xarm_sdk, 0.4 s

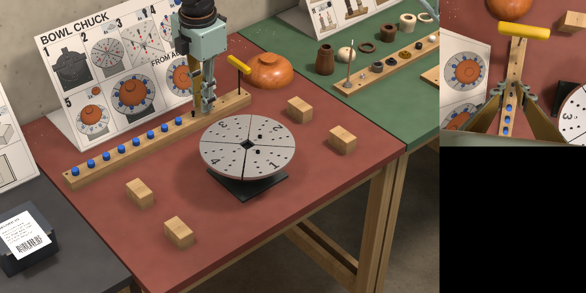R 810 342 64, 0 -1 -100, -99 -17 0, 21. Camera -531 977 1192, 67 -34 -65, -47 -88 -3
arm.set_servo_cartesian([810.2, 342.1, 64.1, 179.9, -0.4, -80.1])
arm.set_gripper_position(101)

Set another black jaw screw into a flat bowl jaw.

arm.set_servo_cartesian([811.1, 341.7, 62.7, 180.0, -0.4, -80.5])
arm.set_gripper_position(3)
